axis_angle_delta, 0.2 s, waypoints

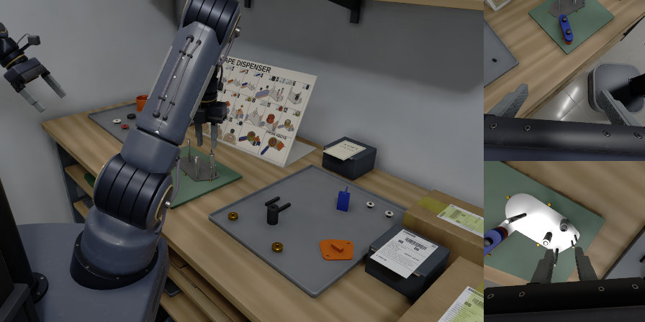R 490 -278 120, 0 0 -100, -25 -97 0, 32. L 538 172 225, -2 -57 -82, -100 4 0, 110. Base. Camera -522 -411 607, 88 3 -47, 3 -100 0

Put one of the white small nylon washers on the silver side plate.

right position: -1.4 -4.5 0.6; rotation: 0.00 0.04 -1.00 1.5
left position: 0.0 0.0 0.0; rotation: 0.95 -0.28 0.15 0.1
base: 0.0 0.0 0.0
